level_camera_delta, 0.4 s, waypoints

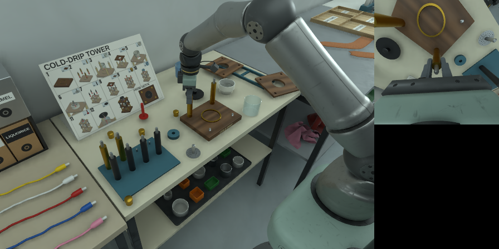R 12 578 806, -1 100 0, -5 0 -100, 21. Base. Camera 690, 0 66 75, 100 -1 0

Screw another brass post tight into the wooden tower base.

R502500502500541500510
